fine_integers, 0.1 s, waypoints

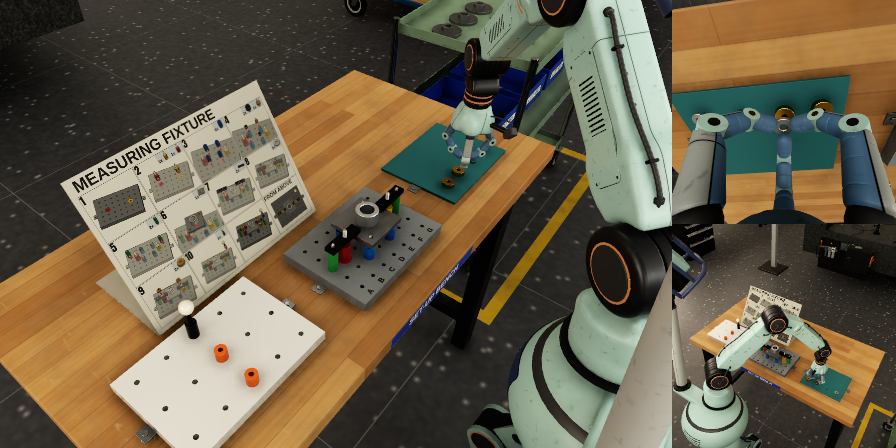R 392 -347 896, 0 -1 -100, 58 82 0, 16, tips 0 -17 132, 14 8 132, -13 7 132. Base. Camera 4 610 1619, 45 -57 -69, -78 -63 1
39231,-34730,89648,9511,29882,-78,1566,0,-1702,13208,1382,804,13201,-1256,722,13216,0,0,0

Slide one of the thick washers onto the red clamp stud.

39695,-29449,91005,9671,29882,8,127,0,-1302,13012,778,409,12802,-716,470,12876,2,-27,0
